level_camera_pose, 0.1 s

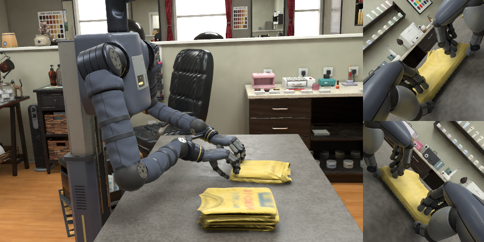R 159 520 1356, 52 86 0, 84 -51 19, 19, tips 15 30 124, 21 64 126, 4 64 126, -13 66 121, -28 68 109. L 193 520 1473, 44 86 -27, -61 50 61, 21, tips 15 -30 124, 21 -67 125, 4 -65 125, -12 -65 122, -28 -68 110. Base. Camera 543, -1 23 97, 100 4 0
R540630589552586500584449519019t500500500i500500500m500500500r500500500l500500500 L548630618544586473439550561021t500500500i500500500m500500500r500500500l500500500 B500500500

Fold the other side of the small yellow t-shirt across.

R541631589552586500584449519011t500503500i500493499m500494499r500495500l500495500 L549631618544586473439550561015t500498500i500504500m500505500r500505500l501506500
